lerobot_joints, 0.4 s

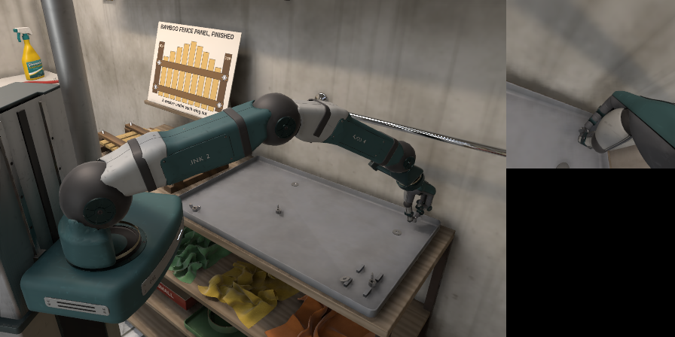R joints -34 69 50 24 0, 689 447 40, 0 0 -100, 83 56 0, 2, tips 15 34 124, 16 59 126, 6 44 68. Torso joints 618. Base. Camera 423 -521 650, -16 87 -46, 98 18 0
{"j1.pos": -34.3, "j2.pos": 69.0, "j3.pos": 50.2, "j4.pos": 23.7, "j5.pos": 0.1, "grip.pos": 3, "thumb_x.pos": 15.4, "thumb_y.pos": 34.1, "thumb_z.pos": 124.5, "index_x.pos": 15.6, "index_y.pos": 59.3, "index_z.pos": 125.8, "middle_x.pos": 6.5, "middle_y.pos": 43.9, "middle_z.pos": 68.2, "t1.pos": 618.4, "forward.pos": 0.0, "left.pos": 0.0, "turn_left.pos": 0.0}

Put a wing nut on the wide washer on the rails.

{"j1.pos": -34.2, "j2.pos": 67.2, "j3.pos": 50.7, "j4.pos": 25.0, "j5.pos": 0.1, "grip.pos": 0, "thumb_x.pos": 16.3, "thumb_y.pos": 42.5, "thumb_z.pos": 122.3, "index_x.pos": 16.8, "index_y.pos": 51.2, "index_z.pos": 122.7, "middle_x.pos": 6.5, "middle_y.pos": 44.0, "middle_z.pos": 63.7, "t1.pos": 618.4, "forward.pos": 0.0, "left.pos": 0.0, "turn_left.pos": 0.0}
